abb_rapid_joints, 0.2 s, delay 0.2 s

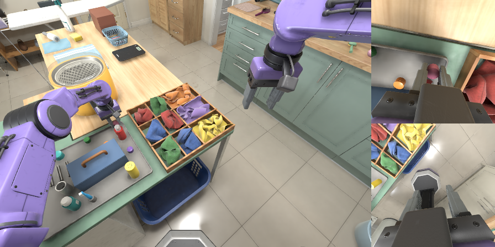R joints 162 30 31 106 -9 -90 63, 451 -198 382, 0 0 -100, 0 -100 0, 56. L joints 96 16 13 41 0 -66 50, 646 353 45, 0 1 -100, 59 -81 0, 26. Torso joints 797. Base. Head 0 52. Camera 126 0 706, 62 0 -79, 0 -100 0
T_ROB_R: MoveAbsJ [162.1,29.9,31.0,106.3,-8.9,-90.2,62.6], vmax, fine, tool0;
T_ROB_R: g_MoveTo 56.3;
T_ROB_L: MoveAbsJ [96.3,15.8,12.9,40.9,0.2,-66.3,49.8], vmax, fine, tool0;
T_ROB_L: g_MoveTo 26.2;
Set_torso [797.0];
Set_base [0.0,0.0,0.0];
Set_head [0.0,52.0];

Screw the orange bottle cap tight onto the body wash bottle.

T_ROB_R: MoveAbsJ [162.1,30.0,30.9,106.3,-8.9,-90.2,62.6], vmax, fine, tool0;
T_ROB_L: MoveAbsJ [110.9,17.2,10.7,52.2,0.5,-70.8,52.6], vmax, fine, tool0;
T_ROB_L: g_MoveTo 0.2;
Set_head [0.1,52.0];
